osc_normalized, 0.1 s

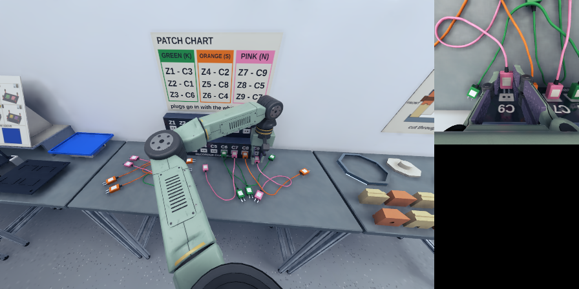R 739 -5 902, 0 -1 -100, -22 98 -1, 24. Base. Camera 238 26 1359, 75 23 -62, 30 -95 0

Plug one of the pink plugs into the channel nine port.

[0.018, 0.004, -0.004, 0.000, 0.000, 0.000, 1.00, 0.000, 0.000, 0.000]
